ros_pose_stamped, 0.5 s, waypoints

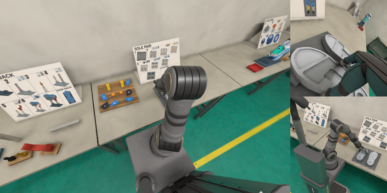R 359 -217 35, 10 -3 -99, 2 -100 3, 62, tips 12 0 105, 17 76 108, 4 73 106. Base. Head -23 54. Camera 6 130 643, 54 -23 -81, -39 -92 0
pose: {position: {x: 0.3590, y: -0.2167, z: 0.0350}, orientation: {x: 0.999, y: 0.008, z: 0.049, w: 0.016}}
gripper: {position: 0.0622}
thumb: {thumb_x: 0.0121, thumb_y: -0.0004, thumb_z: 0.1052}
index: {index_x: 0.0171, index_y: 0.0764, index_z: 0.1076}
middle: {middle_x: 0.0038, middle_y: 0.0726, middle_z: 0.1059}
base: {forward: 0.0000, left: 0.0000, turn_left: 0.000}
head: {pan: -0.398, tilt: 0.951}

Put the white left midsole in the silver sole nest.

pose: {position: {x: 0.3591, y: -0.2163, z: 0.0315}, orientation: {x: 0.998, y: 0.008, z: 0.062, w: 0.016}}
gripper: {position: 0.0475}
thumb: {thumb_x: 0.0135, thumb_y: 0.0322, thumb_z: 0.1031}
index: {index_x: 0.0167, index_y: 0.0645, index_z: 0.1086}
middle: {middle_x: 0.0041, middle_y: 0.0604, middle_z: 0.1041}
base: {forward: 0.0000, left: 0.0001, turn_left: 0.000}
